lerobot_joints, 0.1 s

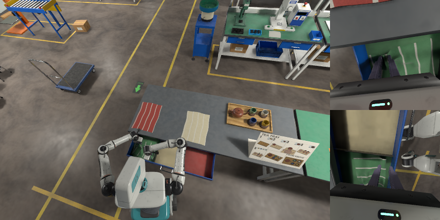R joints 97 14 -106 112 -91 72 26, 347 3 799, 2 5 -100, -94 33 0, 30. L joints 88 25 -114 79 -88 64 -143, 527 144 708, 4 -1 -100, -30 -95 0, 21. Torso joints 282. Base. Camera -20 -254 2284, 52 6 -85, -2 -100 -8
{"right_j1.pos": 96.7, "right_j2.pos": 14.5, "right_j3.pos": -105.6, "right_j4.pos": 111.8, "right_j5.pos": -90.7, "right_j6.pos": 72.0, "right_j7.pos": 25.9, "right_grip.pos": 23, "left_j1.pos": 88.1, "left_j2.pos": 25.1, "left_j3.pos": -113.6, "left_j4.pos": 79.0, "left_j5.pos": -88.4, "left_j6.pos": 63.9, "left_j7.pos": -143.2, "left_grip.pos": 17, "t1.pos": 282.0, "forward.pos": 0.0, "left.pos": 0.0, "turn_left.pos": 0.0}

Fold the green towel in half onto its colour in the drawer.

{"right_j1.pos": 96.7, "right_j2.pos": 14.5, "right_j3.pos": -105.6, "right_j4.pos": 111.8, "right_j5.pos": -90.7, "right_j6.pos": 72.0, "right_j7.pos": 25.9, "right_grip.pos": 23, "left_j1.pos": 88.7, "left_j2.pos": 25.4, "left_j3.pos": -113.3, "left_j4.pos": 79.6, "left_j5.pos": -88.2, "left_j6.pos": 64.4, "left_j7.pos": -143.1, "left_grip.pos": 35, "t1.pos": 282.0, "forward.pos": 0.1, "left.pos": -0.1, "turn_left.pos": 0.0}
